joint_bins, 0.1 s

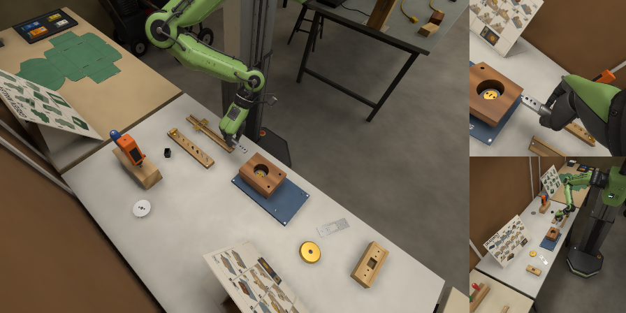R joints -48 50 129 -93 124, 177 -417 131, 0 -2 -100, 1 -100 2, 10, tips 16 29 124, 16 63 125, 7 45 63, -10 43 56. Torso joints 910. Base. Camera 513 -789 806, -36 41 -84, 74 67 1

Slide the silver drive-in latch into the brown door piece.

128 128 128 128 128 0 128 128 128 128 128 128 128 128 128 128 128 128 120 128 128 128
